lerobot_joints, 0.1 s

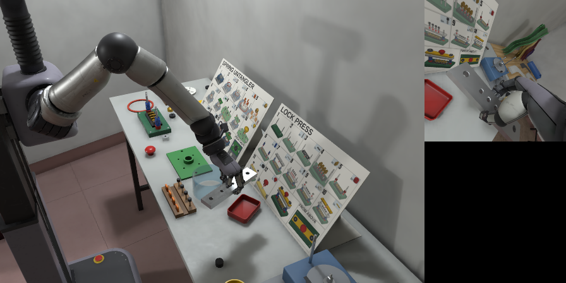R joints 142 24 -8 105 92 38 -59, 485 -382 185, 0 0 -100, 35 -94 0, 35, tips 13 14 105, 20 61 105, 5 61 105, -8 36 47. Torso joints 810. Base. Camera 126 -1096 887, 32 76 -57, 91 -40 -2
{"j1.pos": 142.2, "j2.pos": 24.4, "j3.pos": -7.9, "j4.pos": 104.9, "j5.pos": 91.9, "j6.pos": 38.3, "j7.pos": -59.1, "grip.pos": 43, "thumb_x.pos": 12.7, "thumb_y.pos": 13.6, "thumb_z.pos": 104.6, "index_x.pos": 19.6, "index_y.pos": 60.8, "index_z.pos": 105.4, "middle_x.pos": 4.7, "middle_y.pos": 60.9, "middle_z.pos": 105.3, "ring_x.pos": -8.4, "ring_y.pos": 36.0, "ring_z.pos": 46.8, "t1.pos": 809.7, "forward.pos": 0.0, "left.pos": 0.0, "turn_left.pos": 0.0}

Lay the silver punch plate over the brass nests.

{"j1.pos": 142.4, "j2.pos": 24.1, "j3.pos": -7.7, "j4.pos": 105.2, "j5.pos": 92.1, "j6.pos": 38.5, "j7.pos": -58.9, "grip.pos": 25, "thumb_x.pos": 13.7, "thumb_y.pos": 34.9, "thumb_z.pos": 100.5, "index_x.pos": 18.6, "index_y.pos": 49.7, "index_z.pos": 103.3, "middle_x.pos": 4.4, "middle_y.pos": 50.8, "middle_z.pos": 102.1, "ring_x.pos": -8.4, "ring_y.pos": 35.6, "ring_z.pos": 47.1, "t1.pos": 809.8, "forward.pos": -0.4, "left.pos": 4.9, "turn_left.pos": 0.4}
